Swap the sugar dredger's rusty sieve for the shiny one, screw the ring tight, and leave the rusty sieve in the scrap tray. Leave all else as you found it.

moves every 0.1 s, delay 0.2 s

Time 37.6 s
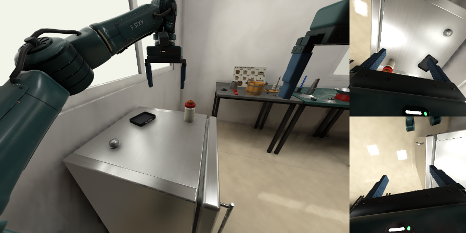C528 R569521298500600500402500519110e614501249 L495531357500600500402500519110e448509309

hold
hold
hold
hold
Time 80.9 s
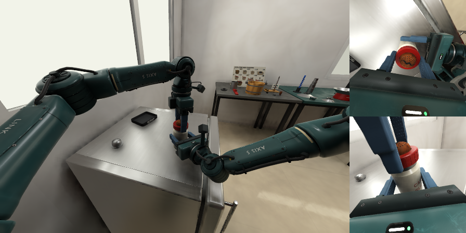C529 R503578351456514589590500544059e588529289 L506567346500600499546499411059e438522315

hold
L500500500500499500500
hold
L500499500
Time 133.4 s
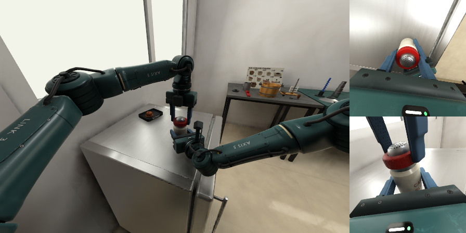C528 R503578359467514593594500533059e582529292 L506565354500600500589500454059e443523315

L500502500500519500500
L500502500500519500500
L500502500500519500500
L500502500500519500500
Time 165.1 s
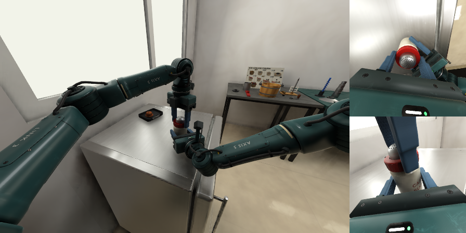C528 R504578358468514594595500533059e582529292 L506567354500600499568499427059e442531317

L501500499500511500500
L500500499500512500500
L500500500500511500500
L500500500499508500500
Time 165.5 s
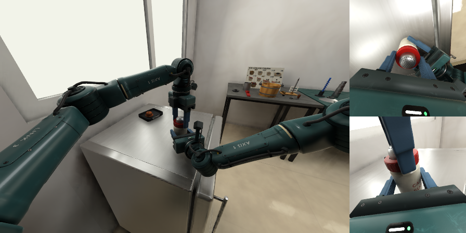C528 R504578358469514594595500532059e582529292 L506567353500600499556500417059e443531317

L501500499499505500500
L501500499500505500500
L500500500500500500500
hold
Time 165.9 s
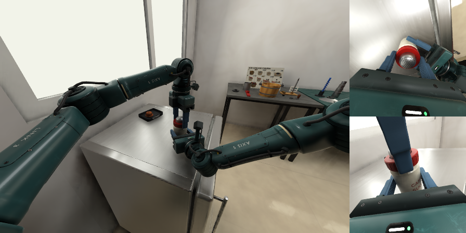C528 R504578358469514594595500532059e582529292 L506567354499600500550500413059e443531317

hold
hold
hold
L500500500500500500516
hold
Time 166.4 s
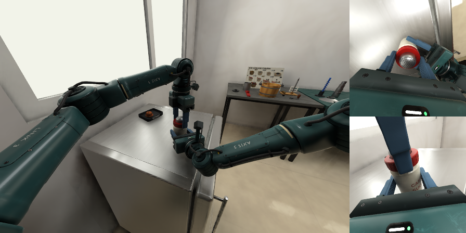C528 R504578358467514593594500533058e582529292 L505567354499600499551500414059e443531317

hold
hold
hold
hold
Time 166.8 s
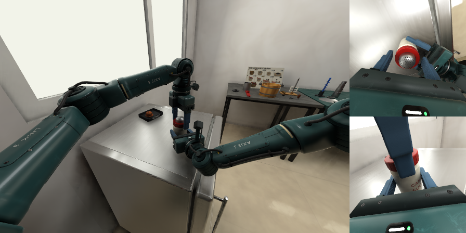C528 R503578358467515593594500533058e582529292 L505567354499600499551500414075e443531317

L500493500e500492498
L500485500e502484496
L500476500e505480495
L499471500e505476493
L496469500e503475492
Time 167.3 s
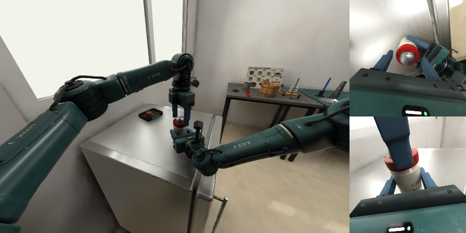C528 R503578358467514593594500533058e582529292 L505561354499600499551500414075e444525316

L493471500e500477491
L489478500e495483493
L485485499e489487494
L480489498e483488494
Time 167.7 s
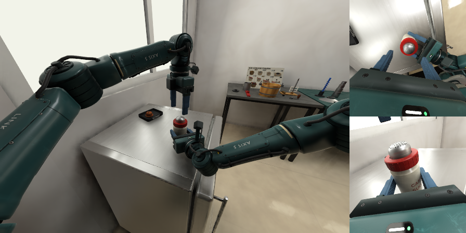C528 R504578358467514593594500533058e582529292 L502549354499600499551500414075e444515312

L477491497e479492494
L472492496e474496495
L468494495e471494492
L468496496e472492490
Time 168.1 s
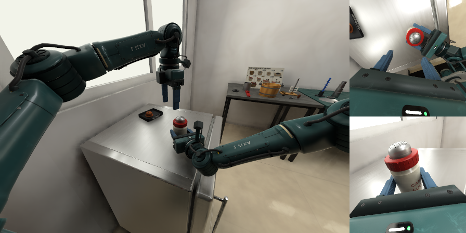C528 R504578358467514593594500533058e582529292 L492545352499600500551500414075e434512310

L472498497e475496491
L478499497
L483500497
L491500499
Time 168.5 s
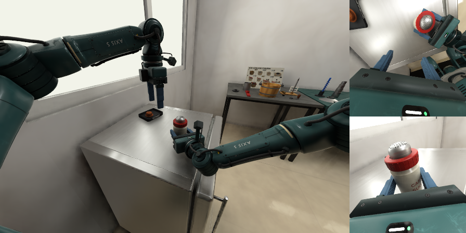C528 R504578358467514593594500533058e582529292 L480543351499600499551500414075e423510306

L497500500
hold
hold
R501492503
R503486507
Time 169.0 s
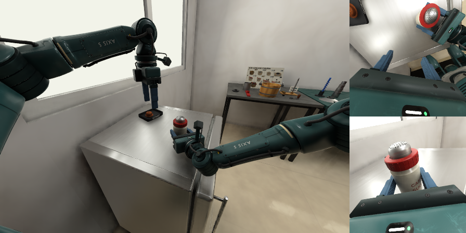C528 R503578358467514593594500533058e582529292 L477543350499600499551500414075e421510306

R506487512
R507494516
R509498520
R510499522
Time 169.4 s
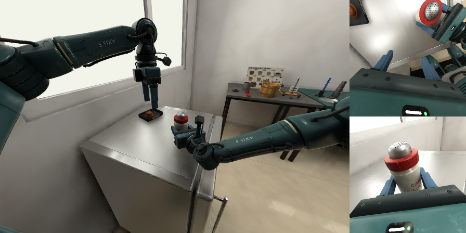C528 R505574362467515593594500533058e584527290 L477543350499600499551500414075e421510306

R512499524
R513500525
R513499528e500504501
R513499529e498504502
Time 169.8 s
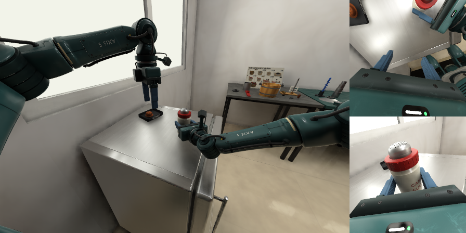C528 R510574373467514593594500533058e585529290 L477543350499600499551500414075e421510306

R514499529e498508503
R516500529e499508502
R515499530
R514499531
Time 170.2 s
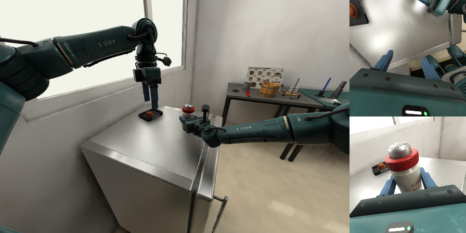C528 R516574386467514593594500533058e585532291 L477544350499600499551500414075e421510306

R514499529
R514499527
R514499527
R513500526
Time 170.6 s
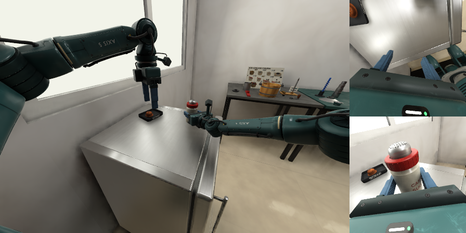C528 R523574399467515593594500533058e582538293 L477543350499600499551500414075e421510306

R510501521
R508503516
R505505512
R504507508
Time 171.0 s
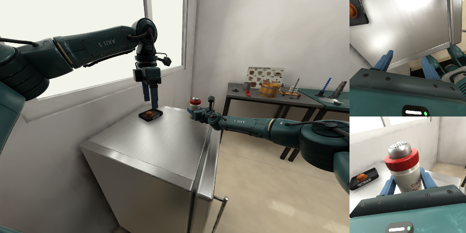C528 R528574410467515593594500533058e578545295 L477543350499600499551500414075e421510306

R502505504
hold
hold
R500499499
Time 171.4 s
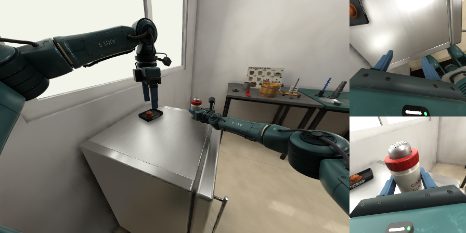C528 R529577413467514593594500533058e576550295 L477543350499600499551500414075e421510306

hold
hold
R500500500
R500501500
R499502499
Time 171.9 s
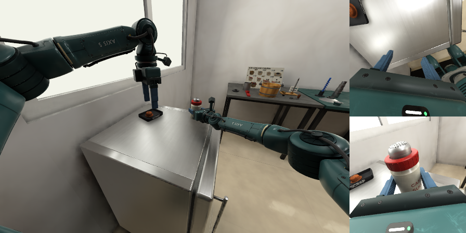C528 R529577413467514593594500533058e577550295 L477543350499600499551500414075e421510306

hold
R500502499
R501502500
R500502500
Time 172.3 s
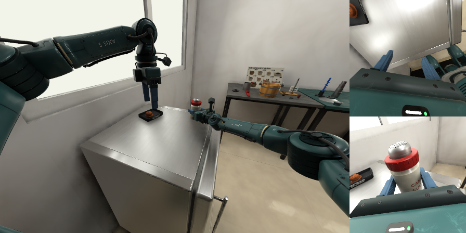C528 R529577413467514593594500533058e577550295 L477543350499600499551500414075e421510306

R499502500
R499502500
R500500500
hold
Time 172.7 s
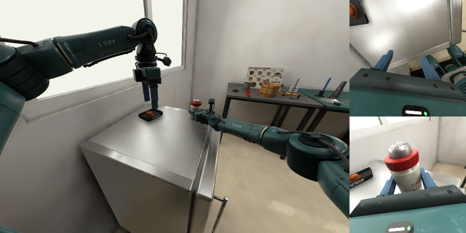C528 R529578413467514593594500533058e576551295 L477543350499600499551500414075e421510306

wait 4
R499500500500500500536
hold
hold
hold
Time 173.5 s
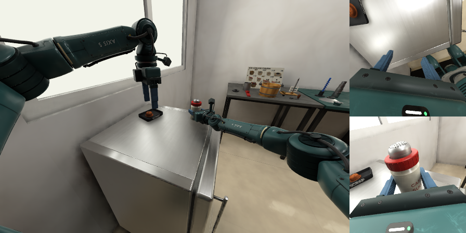C528 R529578413467515593594500533066e576551295 L477543350499600499551500414075e421510306

hold
hold
hold
hold
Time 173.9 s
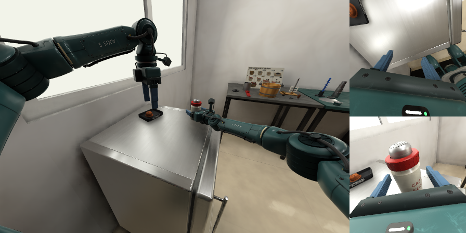C528 R529578413467514593594500533094e576551295 L477543350499600499551500414075e421510306

R502499493
R505497486
R509494479
R509493474
R510492472
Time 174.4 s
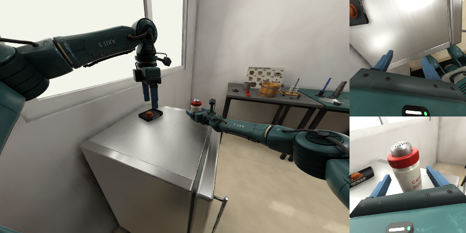C528 R530577409467514593594500533094e583546293 L477543350499600499551500414075e421510306

R509491473
R509490474
R509488474
R509485475
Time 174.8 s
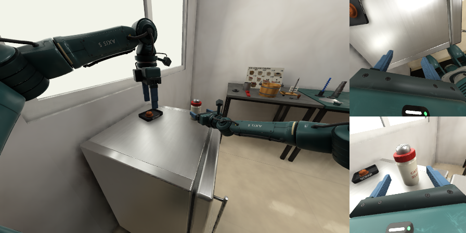C528 R535573396468514593594500533094e595537288 L477543350499600499551500414075e421510306

R508482476
R508481477
R508481478
R507482480
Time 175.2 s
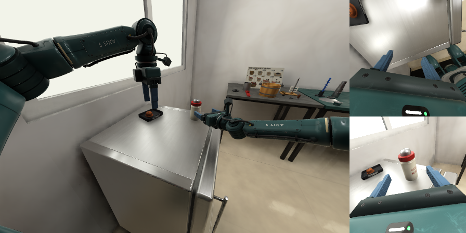C528 R539567385468514593594500533094e603529281 L477543350499600499551500414075e421510306

R506484484
R504487489
R502491492
hold
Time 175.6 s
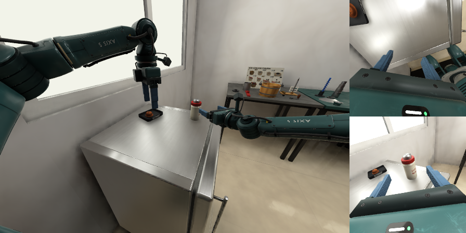C528 R542559377467514593594500533094e607522274 L477543350499600499551500414075e421510306

R500499499
hold
hold
hold
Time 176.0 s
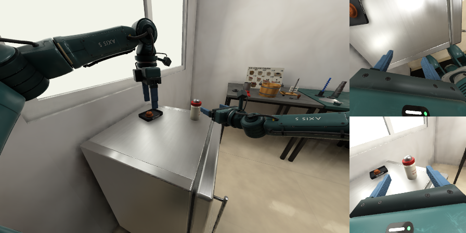C528 R542557375467514593594500533094e608521274 L477543350499600499551500414075e421510306

hold
hold
hold
hold
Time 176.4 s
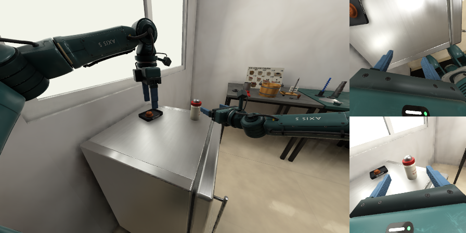C528 R542557375467514593594500533094e608521273 L477543350499600499551500414075e421510306

hold
hold
hold
hold
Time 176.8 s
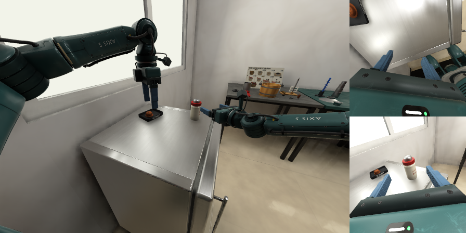C528 R542557375467514593594500533094e608521273 L477543350499600499551500414075e421510306

done
